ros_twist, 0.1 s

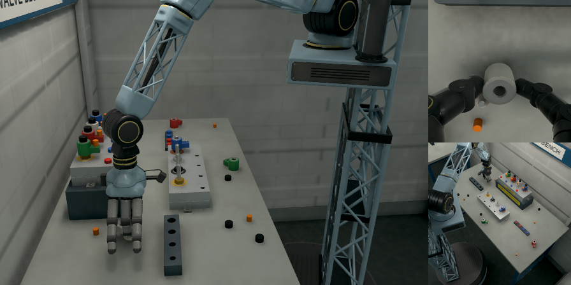R 544 603 50, -1 4 -100, -29 95 4, 33, tips 0 -30 175, 30 111 168, 0 27 177, -30 111 168. Base. Camera 123 1445 684, 20 -90 -39, -97 -23 1

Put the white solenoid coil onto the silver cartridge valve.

twist: {linear: {x: 0.010, y: -0.038, z: 0.195}, angular: {x: 0.00, y: 0.00, z: 0.00}}
gripper: {position: 0.018}
thumb: {thumb_x: 0.000, thumb_y: 0.000, thumb_z: 0.000}
index: {index_x: 0.000, index_y: -0.023, index_z: 0.017}
middle: {middle_x: 0.000, middle_y: 0.000, middle_z: 0.000}
ring: {ring_x: 0.000, ring_y: -0.023, ring_z: 0.016}
cmd_vel: {linear: {x: 0.000, y: 0.000}, angular: {z: 0.00}}
